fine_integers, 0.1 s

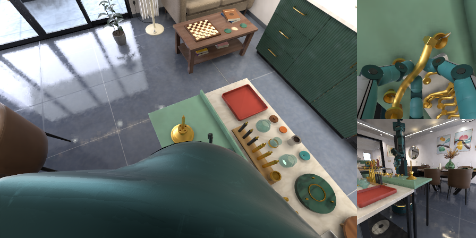R 300 -94 924, 12 -19 -97, -28 -95 16, 16, tips 0 -13 151, 15 9 152, -16 9 153. Base. Camera 91 18 1700, 44 13 -89, 28 -96 0
29996,-9428,92431,29289,-4006,2120,1589,0,-1283,15088,1526,881,15192,-1584,914,15260,0,0,0

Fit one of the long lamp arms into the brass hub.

31132,-6791,93308,29404,-3276,2074,82,0,223,14221,965,561,14932,-1050,553,15006,0,0,1
